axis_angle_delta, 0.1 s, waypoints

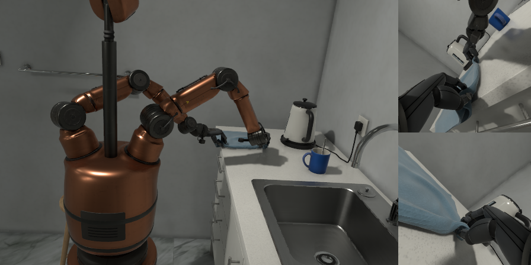R 289 -682 932, 44 -23 -87, 77 -40 50, 1, tips 16 35 103, 19 50 105, 3 46 105, -10 48 101. L 285 -478 926, 19 -46 -87, -32 81 -49, 0, tips 17 -41 101, 17 -56 105, 3 -46 104, -11 -51 102. Camera -1311 -255 1590, 93 -6 -35, -4 -100 7

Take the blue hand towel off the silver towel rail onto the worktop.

right position: 0.1 0.0 0.0; rotation: 0.48 -0.83 -0.30 0.2; gripper: 3.9; thumb: -0.3 -2.1 0.1; index: -0.1 1.4 0.0; middle: 0.0 1.8 0.0; ring: 0.0 1.4 0.1
left position: 0.1 0.0 0.0; gripper: 4.0; thumb: -0.5 2.8 0.3; index: 0.0 -0.8 0.1; middle: 0.0 -1.8 0.1; ring: 0.0 -1.2 0.0
